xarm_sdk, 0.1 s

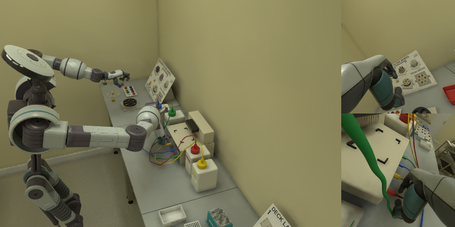R 719 87 44, 9 23 -97, -6 -97 -23, 10, tips 25 37 134, 26 79 135, 9 55 93. L 603 631 244, 54 15 -83, -80 -21 -56, 16, tips 24 -33 133, 26 -84 135, 9 -54 93. Base. Camera 250 -1488 1394, 27 78 -56, 95 -33 0
right.set_servo_cartesian([718.9, 87.0, 44.0, -166.6, -4.2, -4.3])
right.set_gripper_position(69)
right.move_thumb(24.6, 36.9, 133.6)
right.move_index(26.2, 79.4, 134.8)
right.move_middle(8.7, 54.5, 92.9)
left.set_servo_cartesian([602.8, 631.3, 243.5, -146.3, 0.3, -75.1])
left.set_gripper_position(114)
left.move_thumb(24.2, -32.7, 133.1)
left.move_index(25.7, -83.7, 135.0)
left.move_middle(8.7, -54.5, 93.1)
base.move(0.0, 0.0, 0.0)

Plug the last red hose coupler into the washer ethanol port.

right.set_servo_cartesian([718.6, 87.0, 43.9, -166.6, -4.1, -4.3])
right.set_gripper_position(52)
right.move_thumb(24.2, 39.5, 133.6)
right.move_index(26.2, 76.9, 135.8)
right.move_middle(8.7, 54.6, 93.1)
left.set_gripper_position(116)
left.move_thumb(24.4, -32.3, 133.3)
left.move_index(25.5, -83.7, 135.1)
left.move_middle(8.7, -54.2, 92.8)
base.move(0.1, 0.0, 0.0)
